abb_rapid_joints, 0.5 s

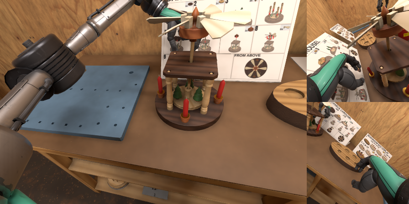R joints 101 125 -59 126 121 -61 -14, 381 -415 191, 24 8 -97, 92 30 25, 32, tips 15 23 124, 24 71 125, 6 70 125, -10 40 66, -21 39 60. L joints 105 32 -70 49 122 -87 -48, 643 144 128, -18 -23 -96, -30 94 -17, 32, tips 15 -23 124, 24 -70 125, 6 -71 125, -10 -40 66, -21 -39 60. Torso joints 146. Base. Head 25 30. Camera 195 37 337, 63 36 -69, 40 -91 -11
T_ROB_R: MoveAbsJ [101.0,124.7,-58.7,125.7,121.0,-60.7,-14.1], vmax, fine, tool0;
T_ROB_R: g_MoveTo 32.4;
T_ROB_R: Set_thumb [15.3,23.1,123.9];
T_ROB_R: Set_index [24.0,70.7,125.3];
T_ROB_R: Set_middle [5.9,70.3,124.7];
T_ROB_R: Set_ring [-9.7,40.0,66.4];
T_ROB_R: Set_little [-21.0,38.9,59.7];
T_ROB_L: MoveAbsJ [105.0,31.6,-69.5,49.3,121.7,-87.0,-47.9], vmax, fine, tool0;
T_ROB_L: g_MoveTo 32.3;
T_ROB_L: Set_thumb [15.3,-23.2,124.2];
T_ROB_L: Set_index [23.7,-70.5,125.1];
T_ROB_L: Set_middle [6.3,-70.6,125.3];
T_ROB_L: Set_ring [-9.9,-40.3,66.1];
T_ROB_L: Set_little [-21.1,-39.0,59.6];
Set_torso [146.1];
Set_base [0.0,0.0,0.0];
Set_head [24.6,30.2];

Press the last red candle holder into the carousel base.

T_ROB_R: MoveAbsJ [101.0,124.8,-58.7,125.7,121.1,-60.8,-14.1], vmax, fine, tool0;
T_ROB_R: g_MoveTo 32.5;
T_ROB_R: Set_thumb [15.5,23.2,123.9];
T_ROB_R: Set_index [24.2,71.0,125.4];
T_ROB_R: Set_little [-21.6,38.8,59.7];
T_ROB_L: MoveAbsJ [102.5,67.6,-69.5,96.6,103.8,-59.3,-8.6], vmax, fine, tool0;
T_ROB_L: Set_thumb [15.8,-23.8,124.2];
T_ROB_L: Set_index [23.5,-71.2,125.2];
T_ROB_L: Set_middle [5.8,-70.4,125.3];
T_ROB_L: Set_ring [-9.9,-40.3,65.3];
T_ROB_L: Set_little [-20.8,-38.9,59.6];
Set_base [-0.1,0.0,0.0];
